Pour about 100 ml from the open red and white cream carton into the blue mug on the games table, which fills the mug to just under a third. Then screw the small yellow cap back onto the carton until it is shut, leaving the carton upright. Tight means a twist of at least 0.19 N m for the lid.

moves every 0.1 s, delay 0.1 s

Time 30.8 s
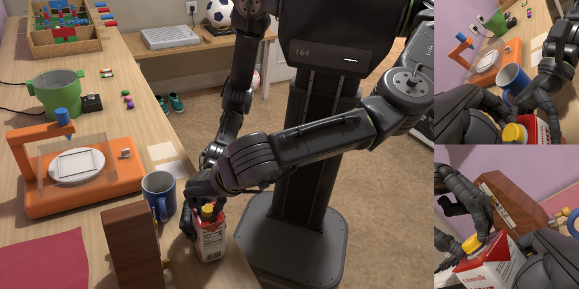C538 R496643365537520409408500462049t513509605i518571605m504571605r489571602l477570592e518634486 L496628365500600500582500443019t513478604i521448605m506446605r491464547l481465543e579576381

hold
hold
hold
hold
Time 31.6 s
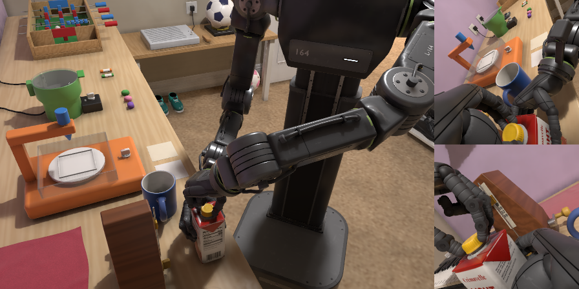C538 R496643365537520409408500462049t513509605i518571605m504571605r489571602l477570592e518634486 L496628365501600500583500444020t513479604i521448605m506446605r491464547l481465543e580576381

L502502501499491500500t500501500i500498500m500498500
L502501501499475500500t500501500i500498500m500497500e524497483
L501501500499456500500t500502500i500496500m500496500
L501499501500442501500t500507500i500490500m500491500r500500501l500500501
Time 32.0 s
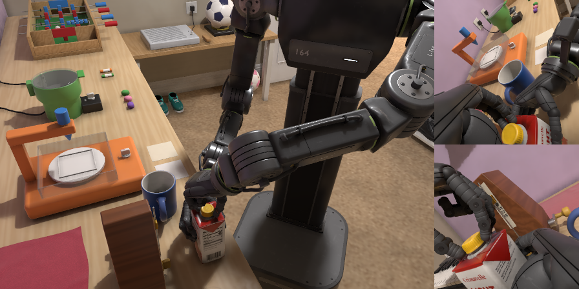C538 R496643365537520410408500462049t513509605i518571605m504571605r489571602l477570592e517634486 L495628365501600499590498457025t513482605i521445605m506443605r491464547l481465543e585576377

L502499502500435502500i499489500m500491500r500502505l501502505
L501498503501433502500t500505500i499492500r500501504l500501503
Ri499480497l501498500 L501498502501433503500t500501500r500501506l501501505
L500498501500432503500m499499500
